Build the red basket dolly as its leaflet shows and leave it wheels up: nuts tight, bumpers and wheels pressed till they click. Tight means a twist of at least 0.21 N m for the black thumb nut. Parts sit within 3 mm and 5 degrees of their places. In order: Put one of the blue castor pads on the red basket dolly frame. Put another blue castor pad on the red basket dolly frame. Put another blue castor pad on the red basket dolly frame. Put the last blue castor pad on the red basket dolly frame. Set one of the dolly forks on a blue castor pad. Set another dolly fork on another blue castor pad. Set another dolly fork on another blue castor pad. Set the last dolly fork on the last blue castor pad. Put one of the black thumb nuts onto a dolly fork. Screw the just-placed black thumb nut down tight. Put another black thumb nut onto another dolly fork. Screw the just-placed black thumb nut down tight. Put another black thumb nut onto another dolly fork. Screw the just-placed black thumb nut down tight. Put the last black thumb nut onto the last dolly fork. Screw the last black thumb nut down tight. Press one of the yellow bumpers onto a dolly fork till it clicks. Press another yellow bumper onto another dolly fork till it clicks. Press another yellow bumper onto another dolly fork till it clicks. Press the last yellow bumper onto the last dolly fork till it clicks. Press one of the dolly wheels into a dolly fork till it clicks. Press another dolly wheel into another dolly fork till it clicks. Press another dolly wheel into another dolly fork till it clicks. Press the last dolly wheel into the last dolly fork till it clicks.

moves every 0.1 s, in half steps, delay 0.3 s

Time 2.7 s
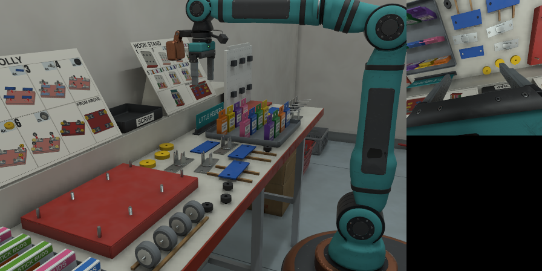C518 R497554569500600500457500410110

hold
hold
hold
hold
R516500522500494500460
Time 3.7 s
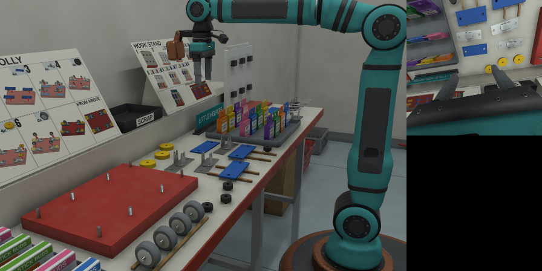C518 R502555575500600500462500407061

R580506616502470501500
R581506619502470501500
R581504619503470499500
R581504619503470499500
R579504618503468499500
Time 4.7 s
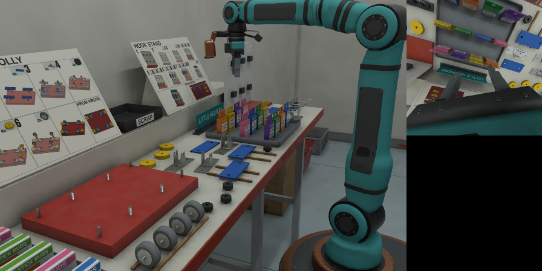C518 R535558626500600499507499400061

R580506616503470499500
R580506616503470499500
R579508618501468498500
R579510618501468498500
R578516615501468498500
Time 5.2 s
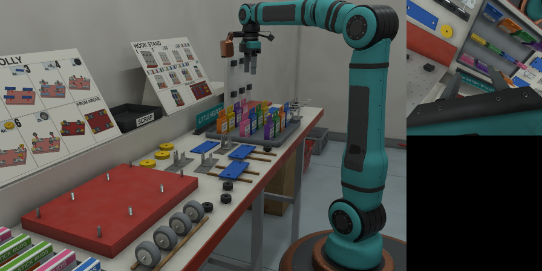C518 R552559651500600499530500405061

R578524615503466499500
R575534612503464499500
R574544609502462501500
R570560603500462500500
R567572597501460498500
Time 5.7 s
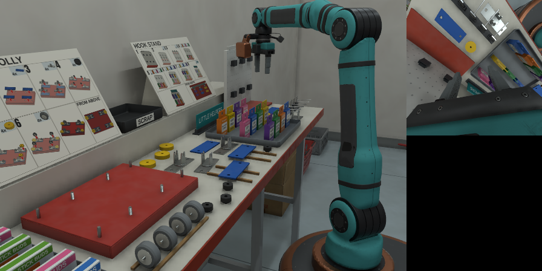C518 R569564677500600499553500415061

R557590584501460498500
R547604571503458499500
R536618553503460499500
R528620536503464499500
R515604520500472500500
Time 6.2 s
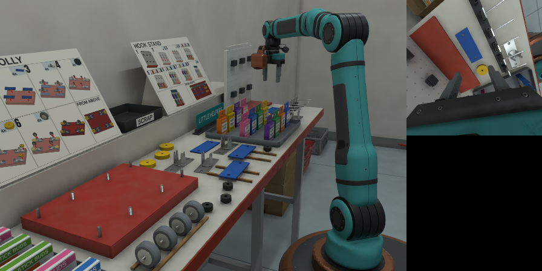C518 R583584699500600499578500437061

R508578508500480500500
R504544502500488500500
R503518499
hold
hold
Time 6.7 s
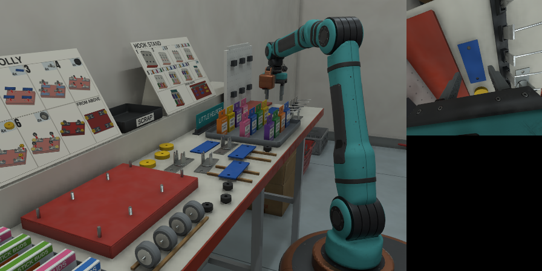C518 R586602703500600499588500452061

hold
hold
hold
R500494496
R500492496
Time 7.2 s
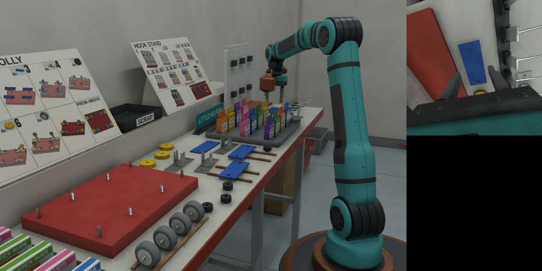C518 R586603703500600499588500452061

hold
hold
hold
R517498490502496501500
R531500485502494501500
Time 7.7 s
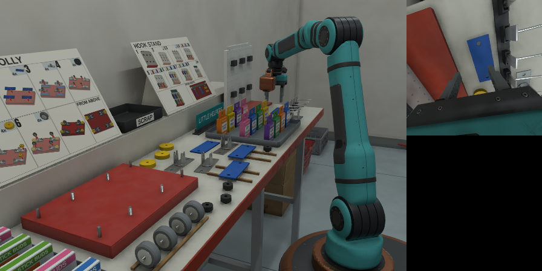C518 R586602703500600499588500452061

R539512482502492501500
R532530486500494500500
R519548491
R509550495
R502542496
R501530498
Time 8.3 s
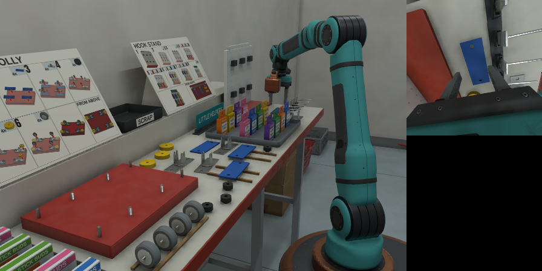C518 R592607700500600500590500456061

R501516498
hold
hold
R502496496500498500479
hold
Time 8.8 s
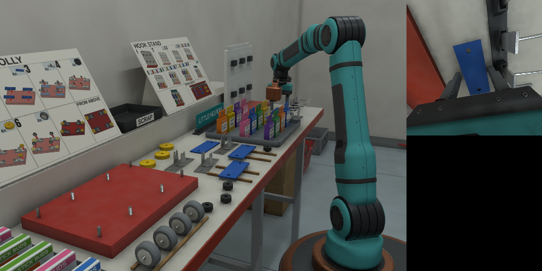C518 R592614700500600500590500456061

hold
R501498498
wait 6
R501480498
R501458498
R501426498
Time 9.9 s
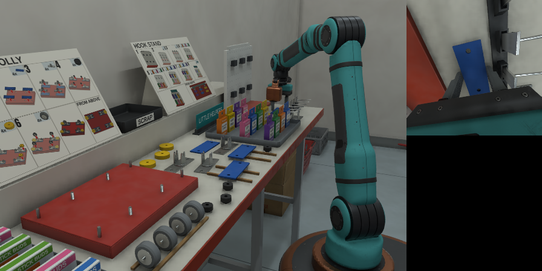C518 R592614700500600500590500457053

R499410497
R499416497
R500436496
R502464496
R501482498
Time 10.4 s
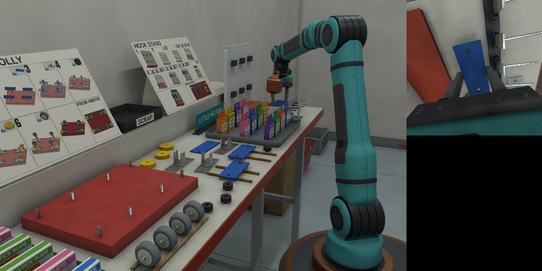C518 R592599700500600500590500457053

hold
hold
hold
R497472492
R492446483502502501500
R477418464
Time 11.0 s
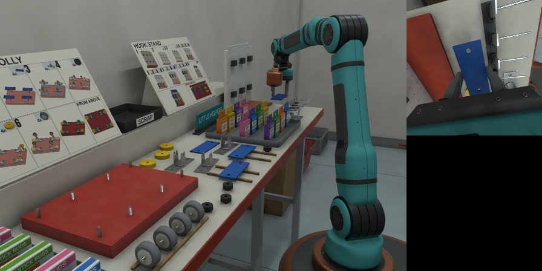C518 R592596700500600500590500457053

R460410443
R441422421
R430440406
R423464396
R421480391
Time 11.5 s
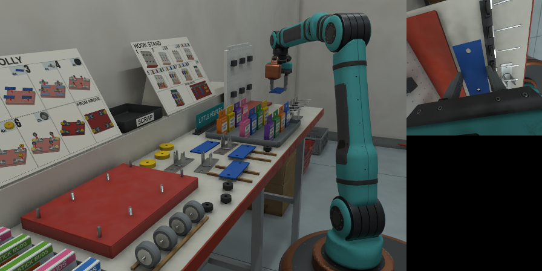C518 R586582692500600501590501456053

R420492388
R418498388
R417500389
R417502389
R419502390
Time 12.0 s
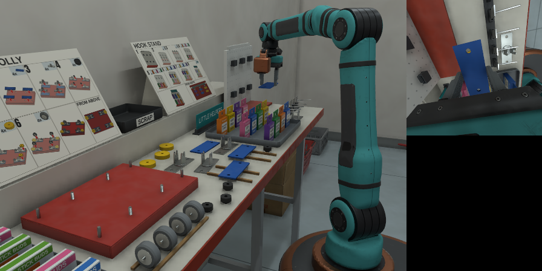C518 R568577669500600501590500456053

R420502388
R419502390
R417502389
R417502389
R418502388497502501500
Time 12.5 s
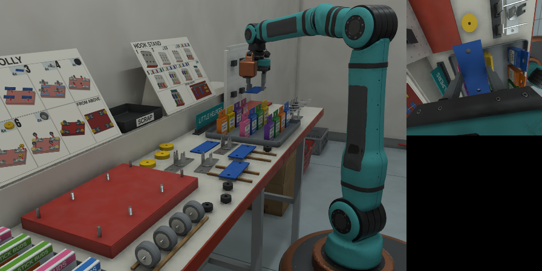C518 R552578648500600501590500456053

R418502388
R417502389
R417502389
R417502389
R417502389
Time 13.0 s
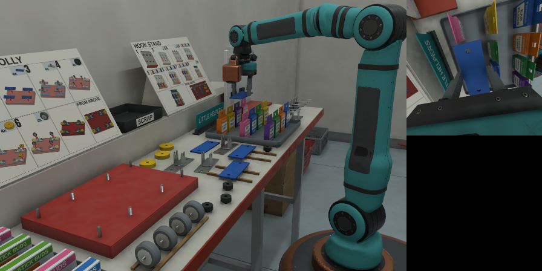C518 R533579622500600500589500455053

R417502389
R417502389
R417502389
R417502389
R417502389
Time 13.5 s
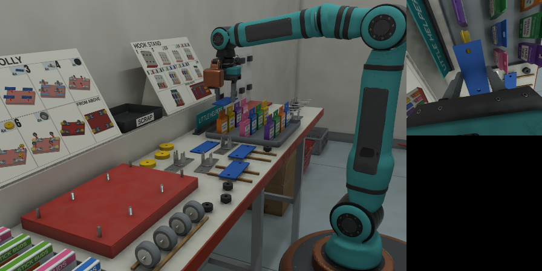C518 R517580601500600501589500455053

R417502389
R417502389
R417502389
R417504389
R417504389
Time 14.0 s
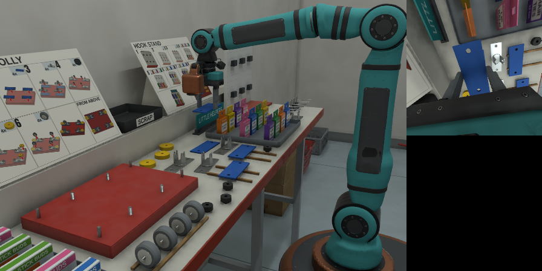C518 R499580577500600501589500455053

R417504389
R417502389
R417502391500502500500
R417502391
R417502391
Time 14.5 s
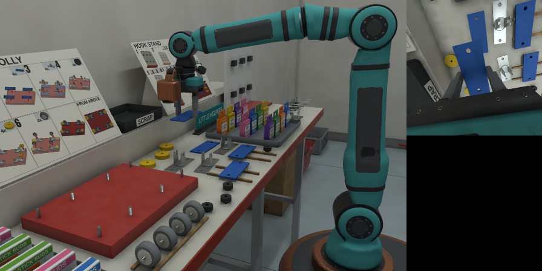C518 R481581553500600501589500455053

R417502389
R419504390
R419504392
R419504392
R418510394
